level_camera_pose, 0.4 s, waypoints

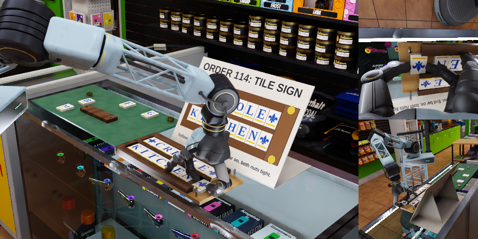R 68 657 1102, -11 99 12, -65 -17 74, 33, tips 0 -29 157, 30 108 170, 0 27 161, -30 108 170. Camera 678, 0 39 92, 100 -1 0
R517664526489599512435483574033t500500500i500500500m500500500r500500500

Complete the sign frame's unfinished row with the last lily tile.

R511664532490599512435484574045t500493501i500505497m500506499r500505497
